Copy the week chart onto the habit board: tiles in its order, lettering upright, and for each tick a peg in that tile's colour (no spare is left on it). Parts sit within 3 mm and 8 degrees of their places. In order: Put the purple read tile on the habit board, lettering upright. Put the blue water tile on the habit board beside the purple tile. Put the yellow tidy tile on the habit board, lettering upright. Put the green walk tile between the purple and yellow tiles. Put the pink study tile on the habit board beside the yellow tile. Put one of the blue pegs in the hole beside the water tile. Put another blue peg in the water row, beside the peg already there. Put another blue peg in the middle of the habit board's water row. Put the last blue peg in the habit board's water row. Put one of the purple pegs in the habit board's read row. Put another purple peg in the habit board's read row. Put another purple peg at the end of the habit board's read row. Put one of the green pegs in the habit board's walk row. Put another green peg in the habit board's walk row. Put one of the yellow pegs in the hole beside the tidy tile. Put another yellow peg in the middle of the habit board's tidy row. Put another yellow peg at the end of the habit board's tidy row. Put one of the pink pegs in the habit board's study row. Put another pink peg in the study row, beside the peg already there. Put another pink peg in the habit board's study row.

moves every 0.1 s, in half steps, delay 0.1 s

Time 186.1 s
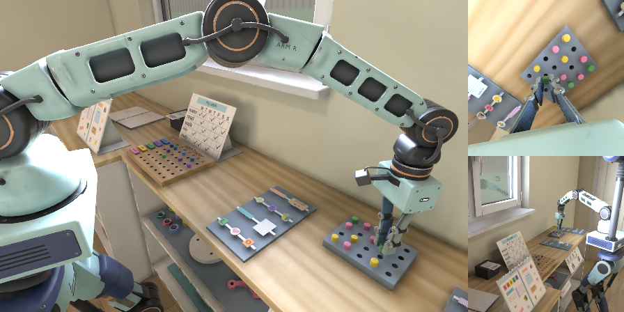C529 R579611353500600500484500599015e498506358

R499486502
hold
hold
R487496510500496500500
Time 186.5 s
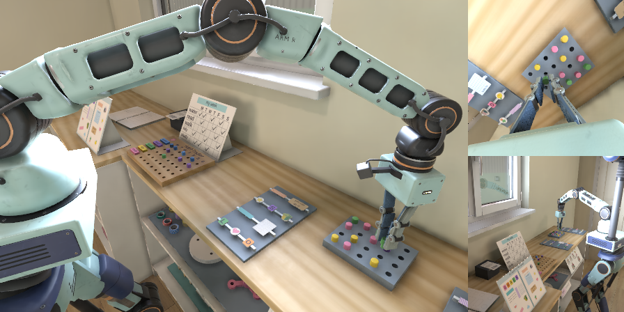C529 R579609354500600500484500599015e498505358

R471492522500490500500
R449488541500486500500
R433490554500482500500
R421492562499478502500
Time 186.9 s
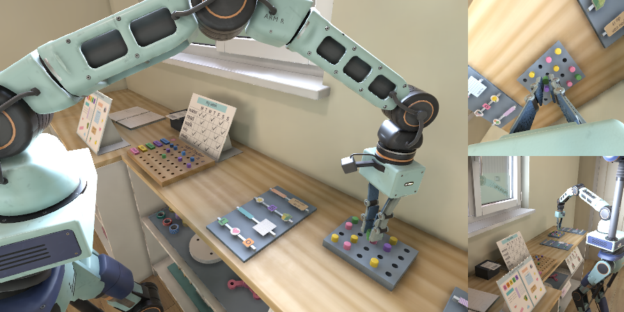C529 R569607362501600500474500597015e492493364

R416494564499478502500
R417498567499478502500
R417500567499478502500
R417500567499476502500
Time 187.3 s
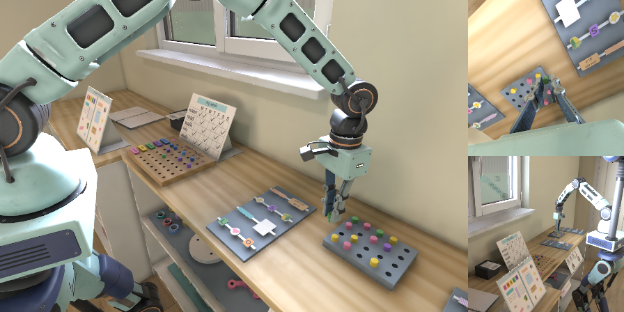C529 R551607376501600500458501591015e482481371

R417500567501476503500
R416500564501478503500
R416500564499478502500
R418498565499478502500
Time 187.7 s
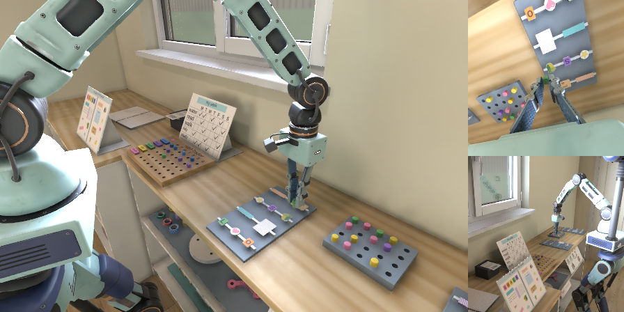C529 R532607390501600500442500582015e473473377

R417498567500478500500
R417500567500478500500
R418500565501478503500
R418500565501476503500e456486531
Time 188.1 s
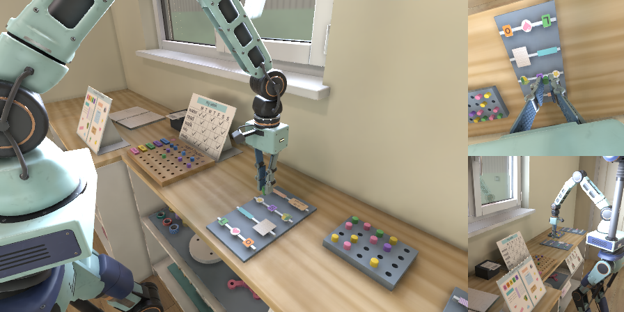C529 R514607405500600500429500571015e464468383

R418500565499476502500e455488533
R417500567500478500500
R418500565500478500500
R416500564499478502500
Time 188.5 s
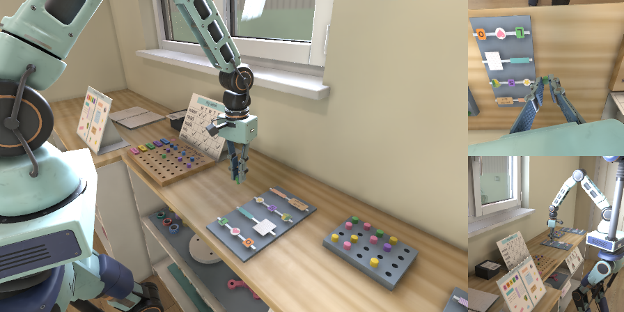C529 R496607419500600500418500557015e454465389

R417500567501478503500
R418500565502478501500
R418500565500478500500
R416500564500478500500
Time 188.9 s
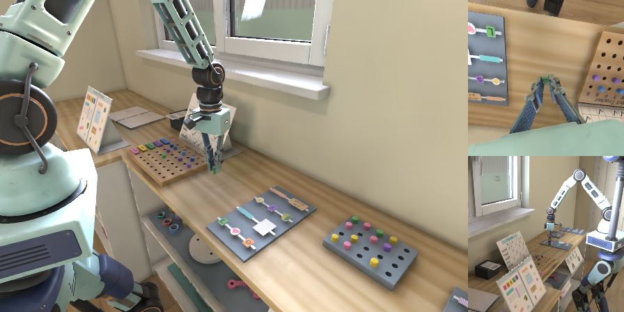C529 R477607434500600500409500542015e445465396

R418500565500476500500
R418500565502476501500
R418500565502478501500
R418500565502478501500
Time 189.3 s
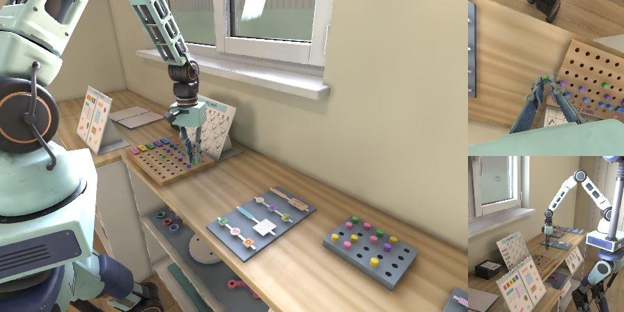C529 R459607448500600500403500526015e436466402

R422502560500478500500
R442514545500482500500
R461524531501484503500
R480524515501490503500
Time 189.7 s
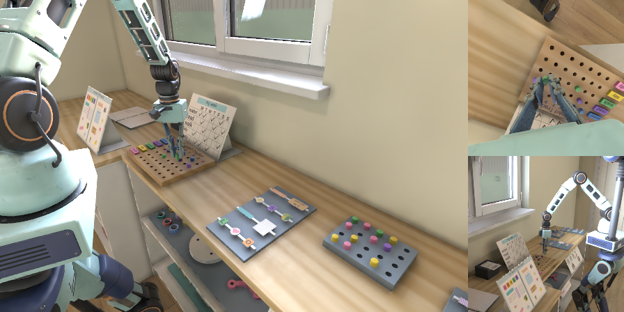C529 R446609459500600500401500511015e430470408

R496518505
R500510500
hold
hold
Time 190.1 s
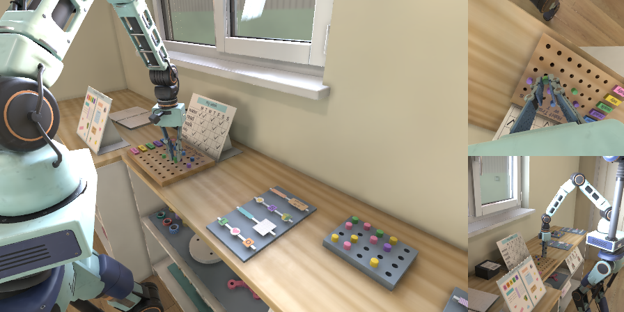C529 R445612459500600500400500510015e430471409

hold
hold
R500512500
R500522500
R500522500501498498500
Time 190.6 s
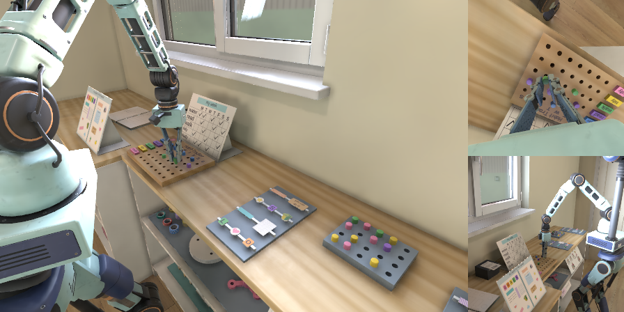C529 R445614459500600500400500510015e431473410

R500516500
R500514500
R502514501
R502514501
